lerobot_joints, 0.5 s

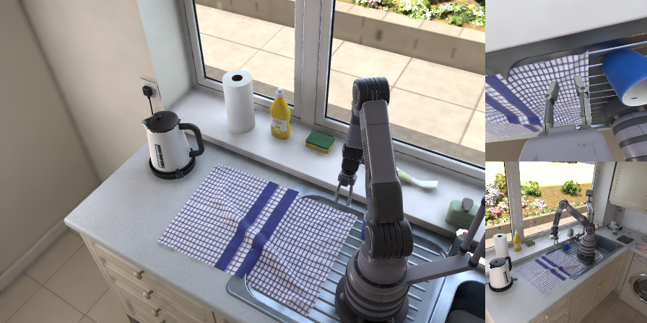R joints 10 49 121 19 20 12, 335 -39 74, -14 14 -98, -65 -76 -1, 28. Camera -561 414 1272, 69 -10 -71, -22 -97 -7
{"j1.pos": 10.4, "j2.pos": 49.5, "j3.pos": 120.9, "j4.pos": 18.7, "j5.pos": 20.1, "j6.pos": 12.1, "grip.pos": 30}

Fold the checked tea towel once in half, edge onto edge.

{"j1.pos": 15.0, "j2.pos": 51.1, "j3.pos": 122.7, "j4.pos": 20.1, "j5.pos": 18.6, "j6.pos": 9.9, "grip.pos": 30}
